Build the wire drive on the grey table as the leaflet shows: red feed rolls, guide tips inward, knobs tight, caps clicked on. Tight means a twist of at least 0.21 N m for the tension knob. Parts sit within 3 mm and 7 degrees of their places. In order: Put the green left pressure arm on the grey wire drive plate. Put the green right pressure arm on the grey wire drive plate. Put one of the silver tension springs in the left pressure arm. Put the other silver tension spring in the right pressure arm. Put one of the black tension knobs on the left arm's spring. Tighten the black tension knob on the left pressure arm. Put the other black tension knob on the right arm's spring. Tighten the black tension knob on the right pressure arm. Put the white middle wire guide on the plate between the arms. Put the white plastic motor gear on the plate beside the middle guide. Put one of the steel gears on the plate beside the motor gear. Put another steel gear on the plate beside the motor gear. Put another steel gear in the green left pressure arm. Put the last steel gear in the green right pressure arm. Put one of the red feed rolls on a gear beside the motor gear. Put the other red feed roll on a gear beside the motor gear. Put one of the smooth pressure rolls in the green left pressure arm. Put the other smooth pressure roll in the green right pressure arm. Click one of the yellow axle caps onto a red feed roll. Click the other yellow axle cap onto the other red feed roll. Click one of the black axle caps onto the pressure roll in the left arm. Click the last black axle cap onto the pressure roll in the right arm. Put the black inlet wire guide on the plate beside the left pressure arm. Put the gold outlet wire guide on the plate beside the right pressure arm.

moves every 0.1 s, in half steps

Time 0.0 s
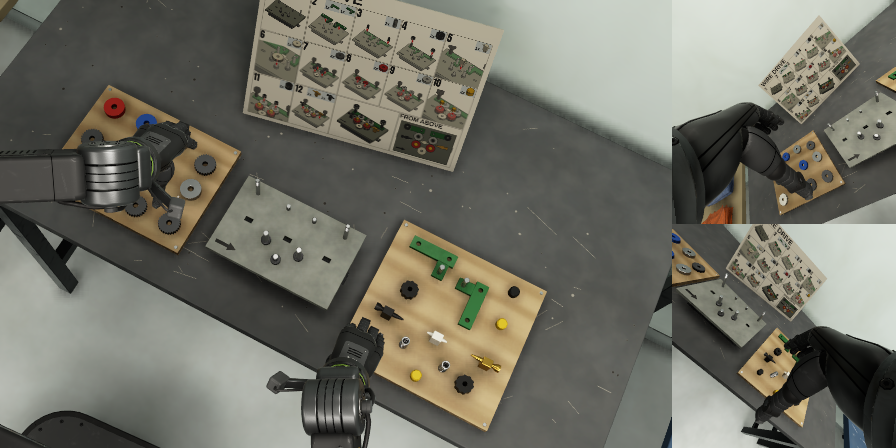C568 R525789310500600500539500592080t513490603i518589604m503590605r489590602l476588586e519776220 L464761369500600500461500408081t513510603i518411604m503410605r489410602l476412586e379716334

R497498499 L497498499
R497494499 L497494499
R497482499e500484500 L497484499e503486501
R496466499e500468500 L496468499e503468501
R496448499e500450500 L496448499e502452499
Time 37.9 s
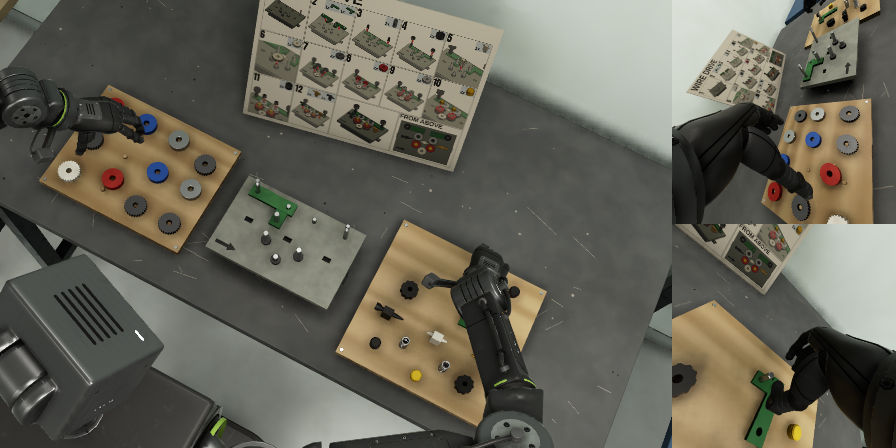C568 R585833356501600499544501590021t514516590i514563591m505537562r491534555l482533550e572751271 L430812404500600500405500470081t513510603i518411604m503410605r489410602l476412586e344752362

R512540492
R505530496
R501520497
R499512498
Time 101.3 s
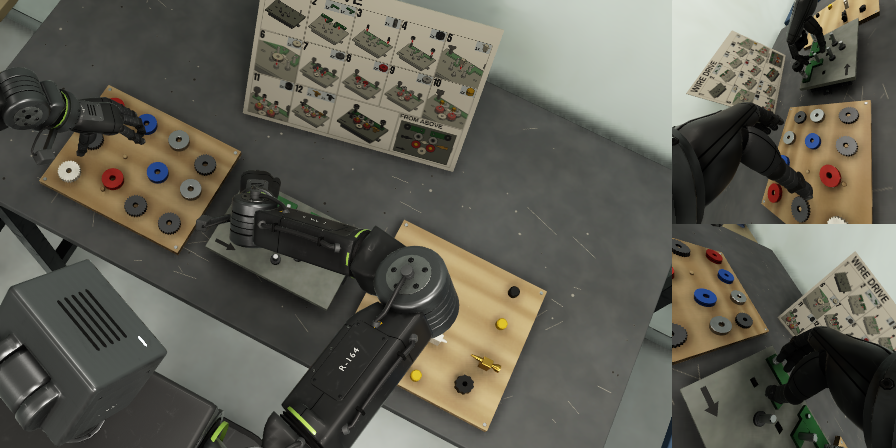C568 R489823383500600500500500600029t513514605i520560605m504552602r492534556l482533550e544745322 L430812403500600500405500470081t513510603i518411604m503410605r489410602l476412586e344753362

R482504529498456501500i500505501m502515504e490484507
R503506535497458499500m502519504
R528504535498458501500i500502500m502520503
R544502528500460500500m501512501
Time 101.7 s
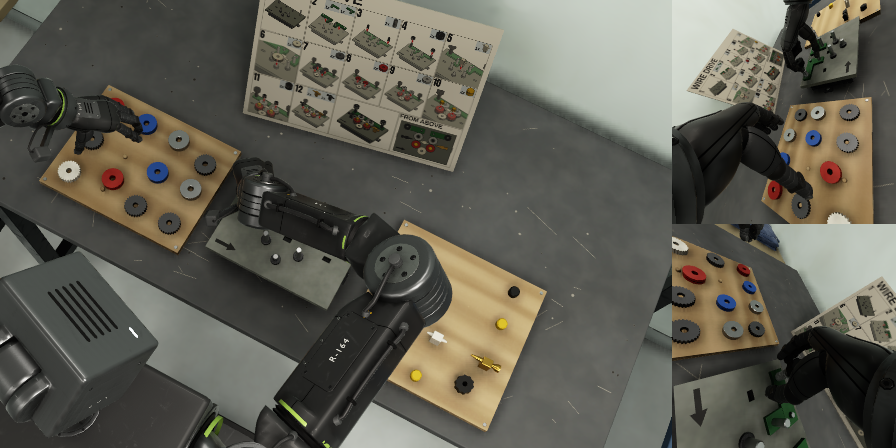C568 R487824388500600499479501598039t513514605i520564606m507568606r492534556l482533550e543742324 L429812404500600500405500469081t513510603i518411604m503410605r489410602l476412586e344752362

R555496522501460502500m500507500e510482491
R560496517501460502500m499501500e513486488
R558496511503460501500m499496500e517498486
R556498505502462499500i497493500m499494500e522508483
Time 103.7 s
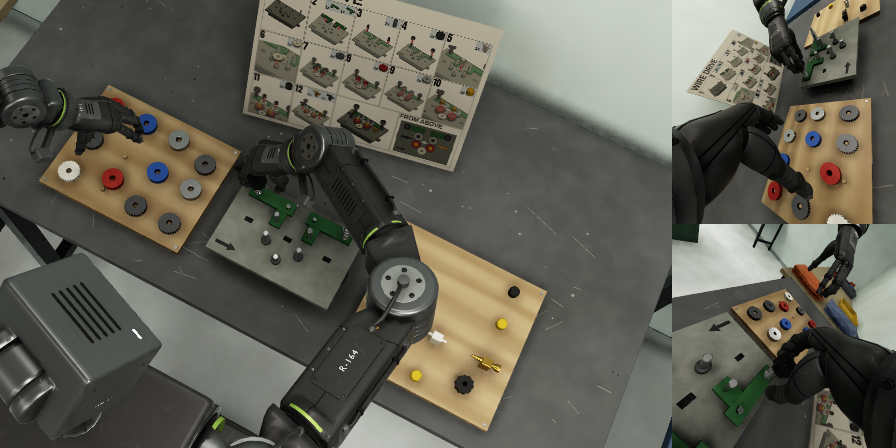C568 R494824393500600499404500529043t513514605i521567606m506572606r492534556l482533550e542760323 L429812404500600500405500469081t513510603i518411604m503410605r489410602l476412586e344752362

Ri498496500m499493499
Rm500493499
Ri498496499m500492498
Rm500492498
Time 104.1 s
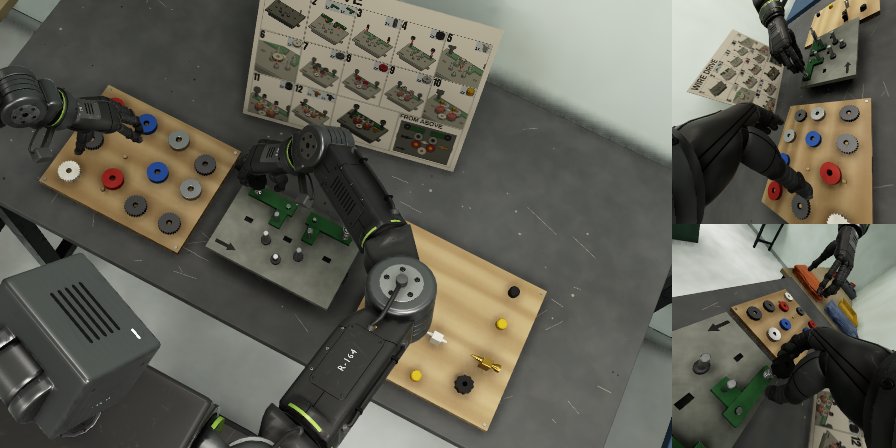C568 R494824394500600500404500529041t513514605i520567605m505569606r492534556l482533550e542760323 L429812404500600500405500469081t513510603i518411604m503410605r489410602l476412586e344753362

R509498501i498495499m500491498
R517498514
R527498525i498494500m500491499
R536498526m500491498
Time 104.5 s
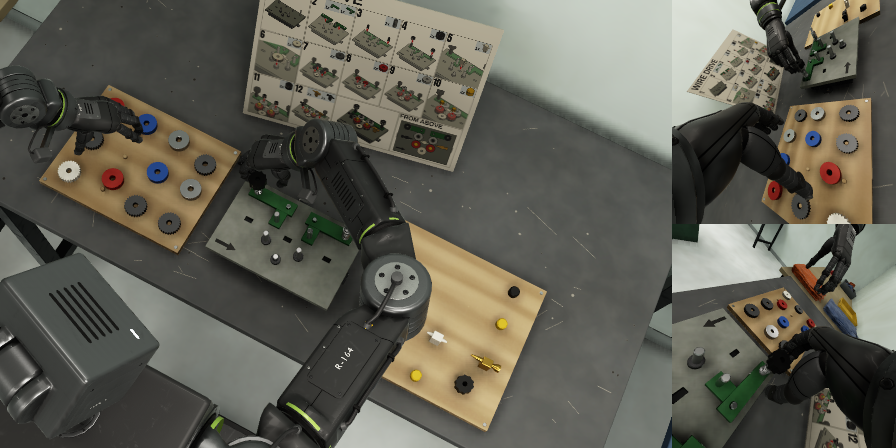C568 R495824396500600500404500529041t513514605i520571605m505565605r492534556l482533550e541761324 L429812404500600500405500469081t513510603i518411604m503410605r489410602l476412586e344753362

R541498516i499489499m500493498
R541500496i499486499m500501500
R534500475i500486498m500505501
R522500455i500488498
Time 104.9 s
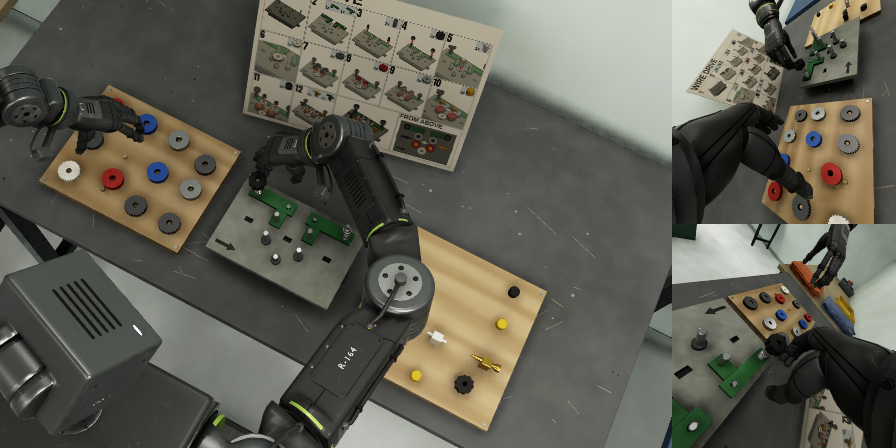C568 R502824397500600500405500530035t513514605i517561604m505563605r492534556l482533550e541761323 L430812404500600500405500470081t513510603i518411604m503410605r489410602l476412586e344753362

R505500444i501492499m500503501e539488471
R488500441i502498500
R474500445i502503501
R462502451i502507502m502505501
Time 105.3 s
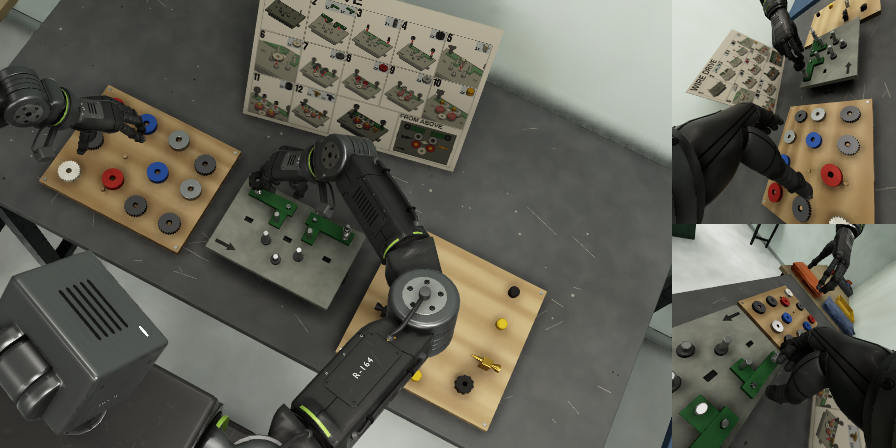C568 R502824390500600500405500531028t513514605i519557604m503552602r492534556l482533550e548759318 L430812404500600500405500470081t513510603i518411604m503410605r489410602l476412586e344752361

R453502464i501507502m503512503
R451504490i501506501m502518504
R459504515m503521504
R475504541m502517502
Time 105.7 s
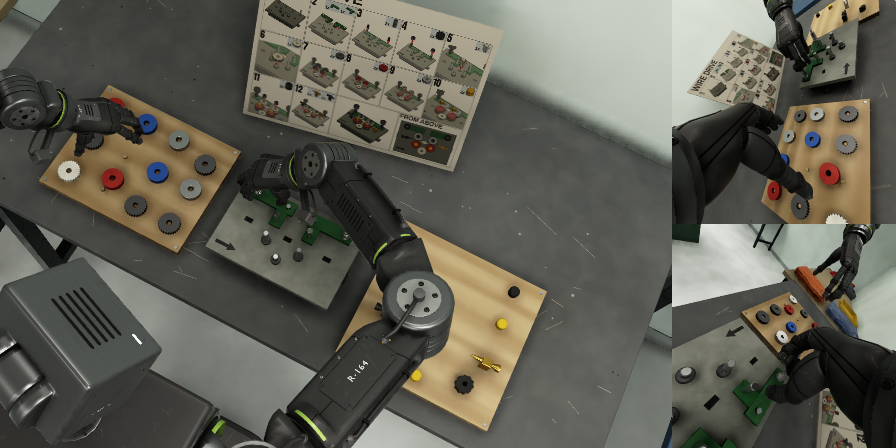C568 R494825388500600500404500529040t513514605i520565606m507569606r492534556l482533550e547759319 L429812403500600500405500469081t513510603i518411604m503410605r489410602l476412586e344753361

R496502554
R513500555m499499500
R526498548m498493499
R537498537m498492499e466506525
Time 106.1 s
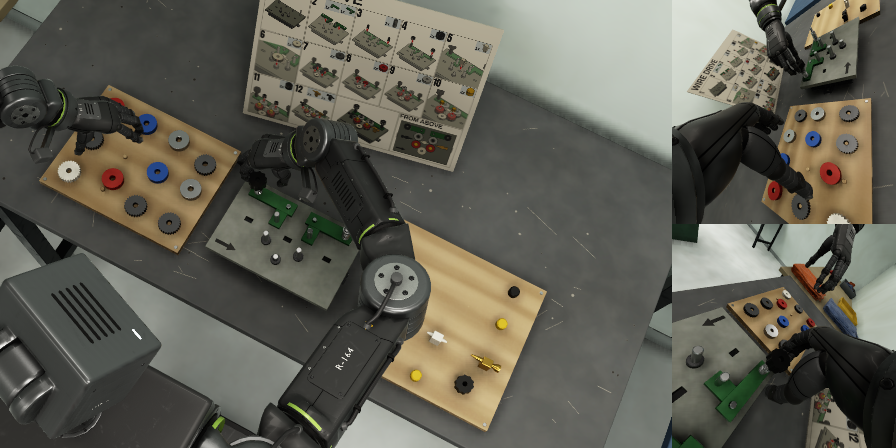C568 R496825397500600499404500529043t513514605i522571606m506569606r492534556l482533550e540762324 L429812404500600500405500469081t513510603i518411604m503410605r489410602l476412586e344753361

R543498522i498493499
R541500497i498491499m500497500
R534500475i499490499
R520498452i499493499
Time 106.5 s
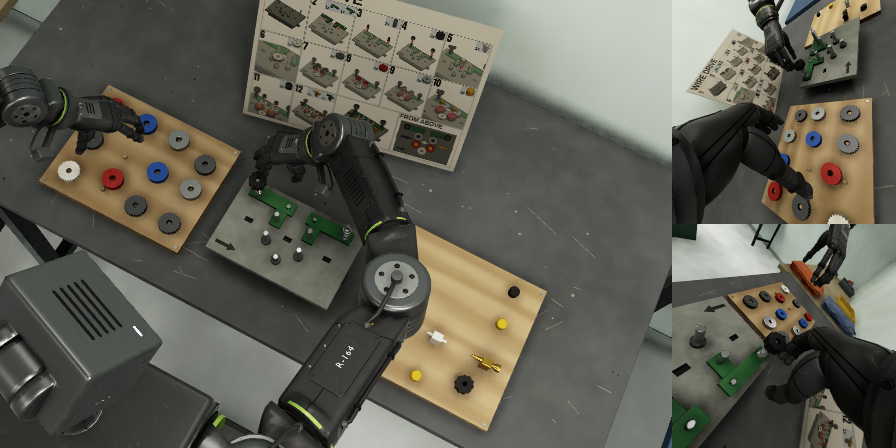C568 R502825398500600500405500530038t513514605i518564605m505565605r492534556l482533550e540761324 L430812404500600500405500470081t513510603i518411604m503410605r489410602l476412586e344753362

R505498437
R486498429i502498500
R471498434i503504501
R455498445i502505501m503506501e517492486
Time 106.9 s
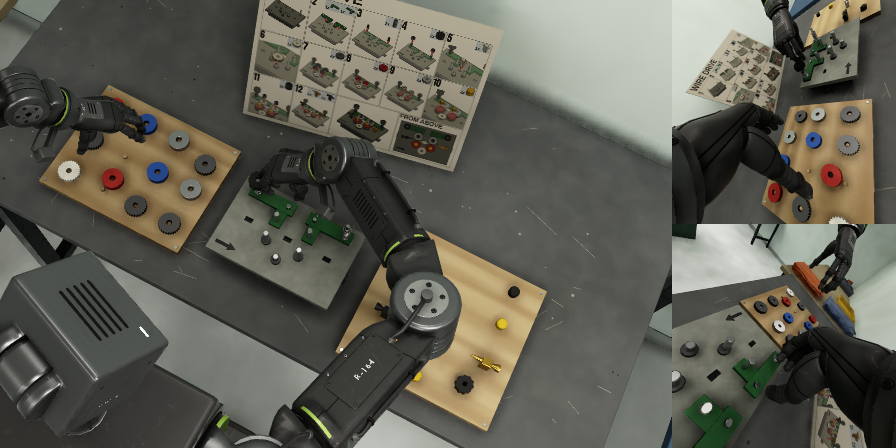C568 R502824389500600501405500531030t513514605i520560605m503552603r492534556l482533550e549759317 L430812404500600500405500470081t513510603i518411604m503410605r489410602l476412586e344752361

R449500464i501505501m503513502e501490502
R450502495m502517503
R464502524m501514502
R483500545m500502500
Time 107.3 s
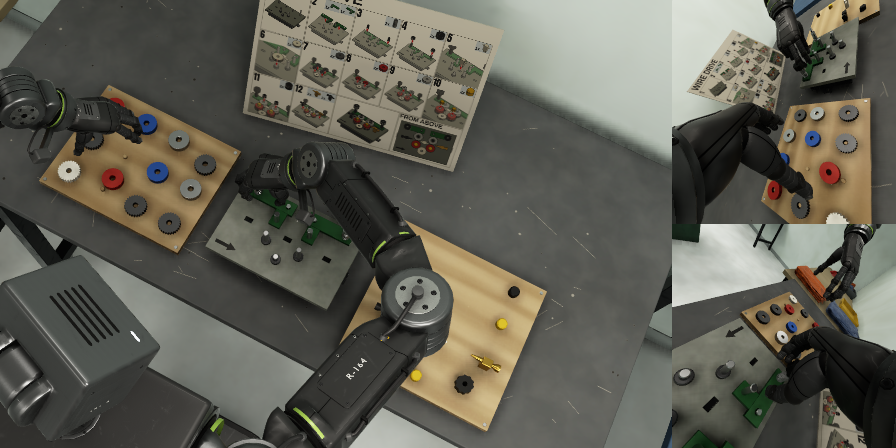C568 R494825388500600500404500529040t513514605i520564605m506570606r492534556l482533550e547758319 L429812404500600500405500469081t513510603i518411604m503410605r489410602l476412586e344753361

R500500552m499497500
R515498554m499494500
R526498550m498493499
R538498540m499493499
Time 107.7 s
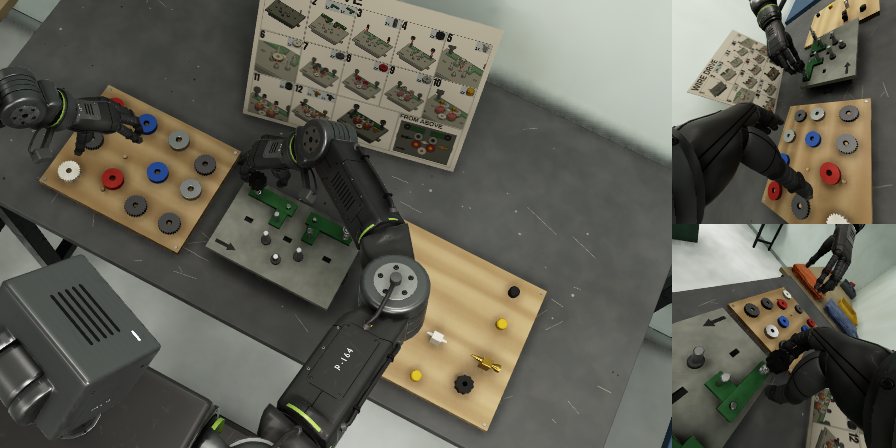C568 R496825397500600499404500529042t513514605i522571606m505565605r492534556l482533550e540761324 L429812404500600500405500469081t513510603i518411604m503410605r489410602l476412586e344753361

R536500528i497493499
R516500516i497491499m501500500
R487500504i498492499m500501500
R462498487i500498500
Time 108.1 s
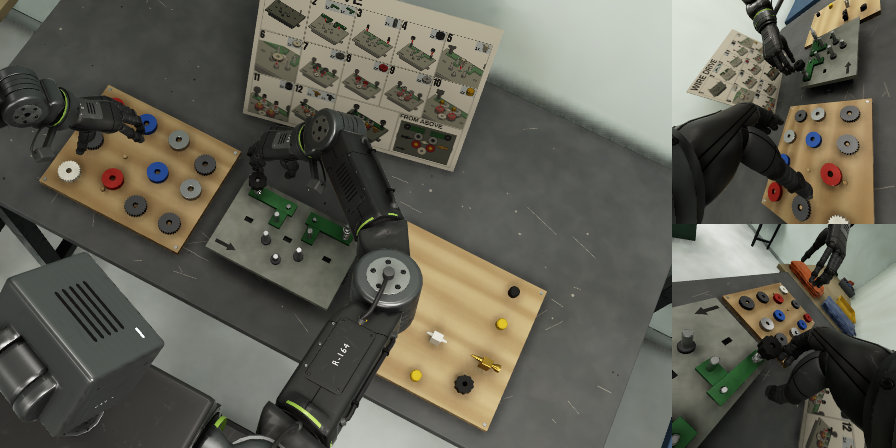C568 R499825400500600499404500529037t513514605i519563605m505564605r492534556l482533550e537762326 L430812404500600500405500470081t513510603i518411604m503410605r489410602l476412586e344753362

R454498473i501501501m500501500e508488498
R461498462i501502501
R478498463
R489498472
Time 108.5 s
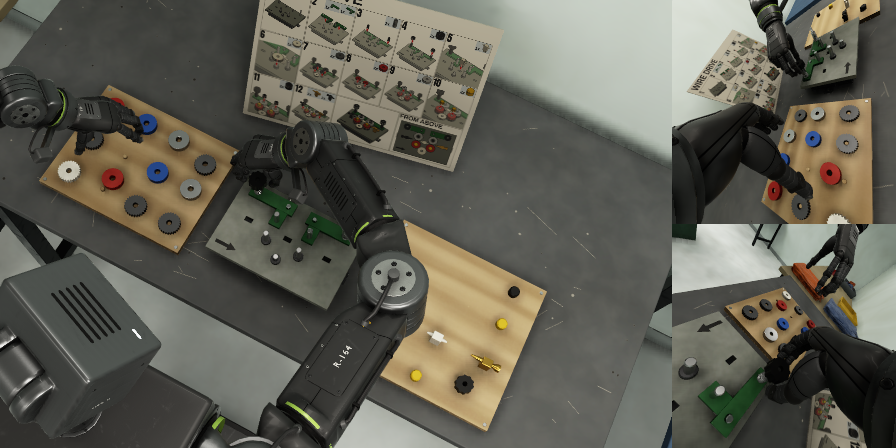C568 R492825395501600500404501529038t513514605i520564606m505565605r492534556l482533550e540760325 L429812404500600500405500470081t513510603i518411604m503410605r489410602l476412586e344753361

R497498484
hold
hold
Rt500501500i500498500m500499500
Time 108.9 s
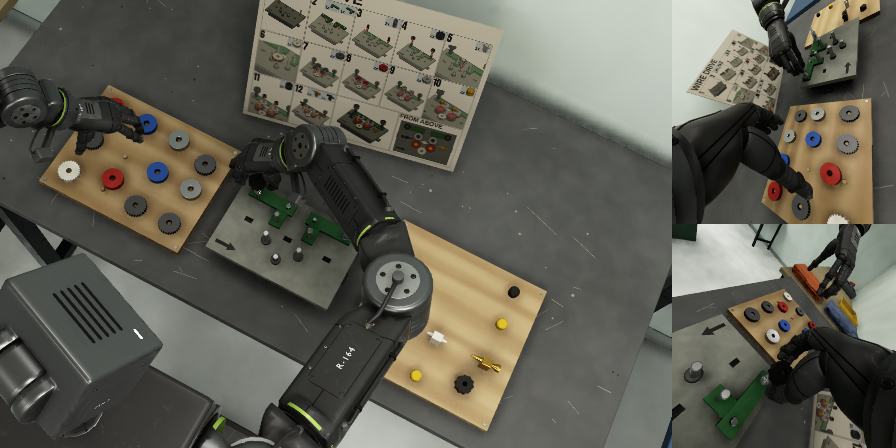C568 R491825394500600500404500529038t513514605i520564606m505565605r492534556l482533550e541760324 L429812404500600500405500470081t513510603i518411604m503410605r489410602l476412586e344753361

Rt500507500i500492500m500493500
Rt500512500i500487500m500488500
Rt500512500i500488500m500488500
Rt500499500i500495500m500500499
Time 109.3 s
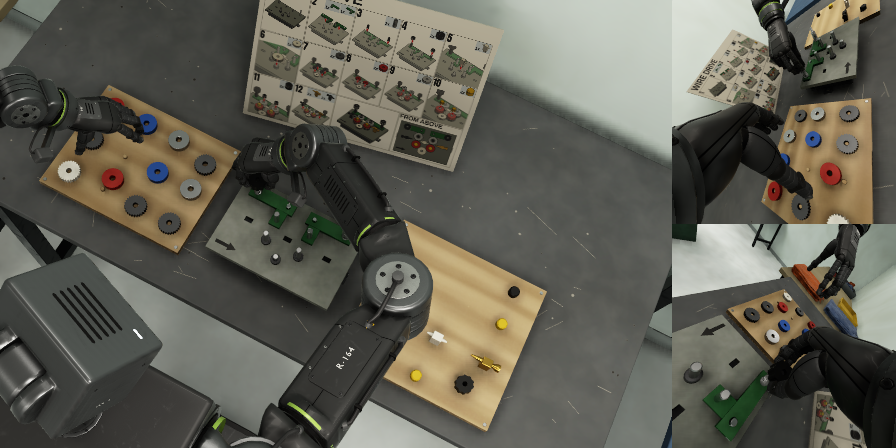C568 R491825394500600500404500529024t512519606i520555607m505557607r492534556l482533550e541760324 L429812404500600500405500470081t513510603i518411604m503410605r489410602l476412586e344753361

Rt501512496i499494497m500494497r500500499
Rt503528489i498487494m499487494r500500497l500500498
Rt505540480i497480491m499481491
Rt505539480m499481491l501500498
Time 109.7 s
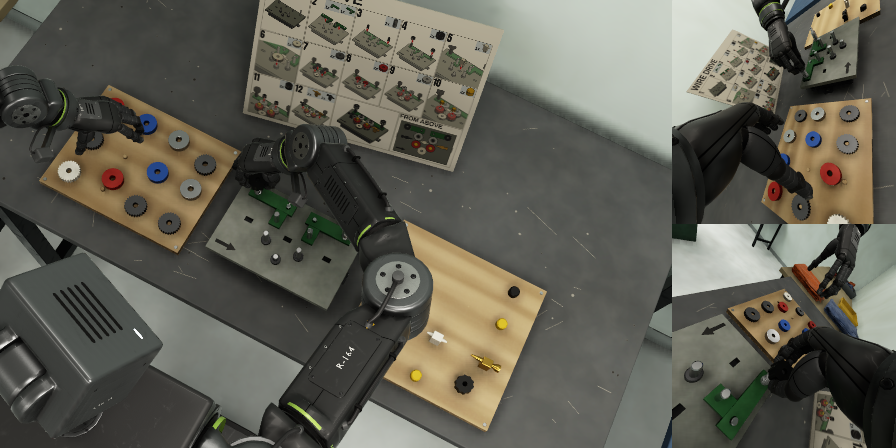C568 R491825394500600500404500529021t513522604i521554605m505557605r492534553l482533548e541760324 L430812404500600500405500470081t513510603i518411604m503410605r489410602l476412586e344753362

Rt505539481i496479492m499480491r500500498l501501498
Rt505538481r500500498
Rr500500498l500500498
Rt506539480i492485493m503480490r500500498l500500498
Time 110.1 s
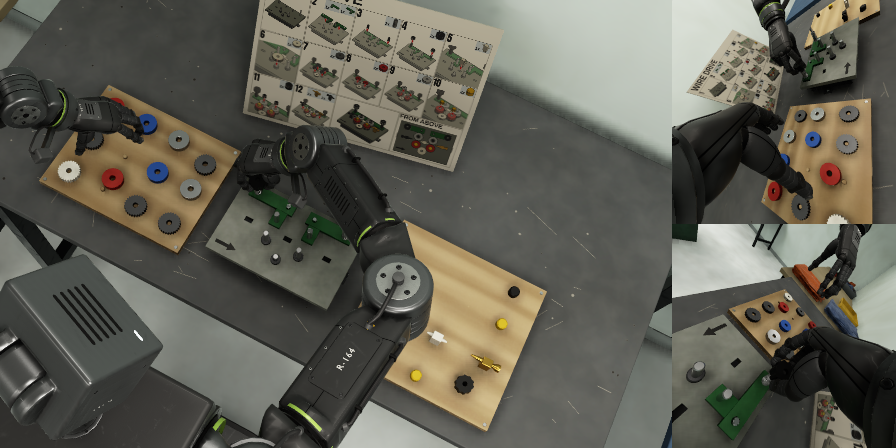C568 R491825394500600500404500529017t511522604i525548604m500556605r492534551l483533546e541760324 L430812404500600500405500470081t513510603i518411604m503410605r489410602l476412586e344753361

hold
Rr500500498l500500498
R501498504500506500500
R501498504500520500500
